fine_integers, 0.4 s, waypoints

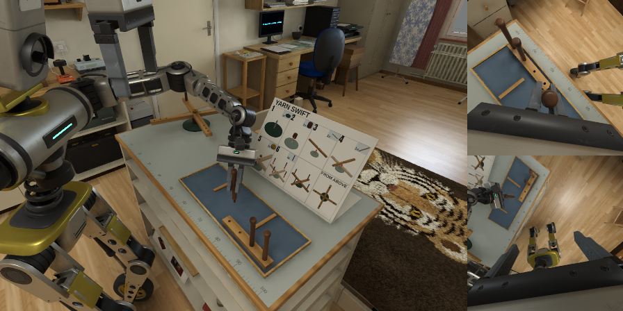R 386 -115 530, 0 0 -100, 0 -100 0, 110. L 526 54 149, -9 -49 -86, -98 19 -1, 14. Base. Camera 574 -520 661, -7 82 -57, 100 8 0
38613,-11528,53022,-31409,-3,5,11000,52616,5357,14867,17207,-20833,4706,1369,0,0,0

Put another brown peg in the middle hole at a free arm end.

38620,-11531,53029,-31416,0,-2,11000,47948,19384,15556,19666,-18918,5227,0,6,-6,-3
